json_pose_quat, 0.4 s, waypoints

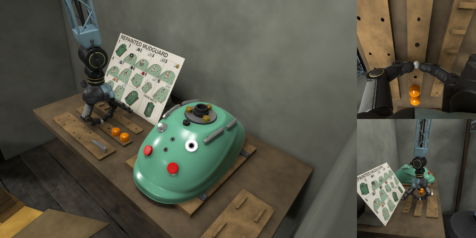R 583 263 21, 0 0 -100, 100 0 0, 10, tips 0 -17 158, 30 124 157, 0 16 160, -30 125 157. Base. Camera 148 -490 626, 64 52 -57, 66 -74 7
{"arm": {"position": [0.583, 0.263, 0.021], "rotation": [0.000, 0.707, 0.708, 0.000], "gripper": 0.010, "thumb": [0.000, -0.017, 0.158], "index": [0.030, 0.124, 0.157], "middle": [0.000, 0.016, 0.160], "ring": [-0.030, 0.125, 0.157]}, "base": [0.000, 0.000, 0.000]}

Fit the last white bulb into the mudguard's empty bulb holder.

{"arm": {"position": [0.583, 0.262, 0.020], "rotation": [0.001, 0.710, 0.705, 0.000], "gripper": 0.000, "thumb": [0.000, -0.015, 0.156], "index": [0.030, 0.118, 0.162], "middle": [0.000, 0.011, 0.157], "ring": [-0.030, 0.118, 0.163]}, "base": [0.000, 0.000, 0.001]}
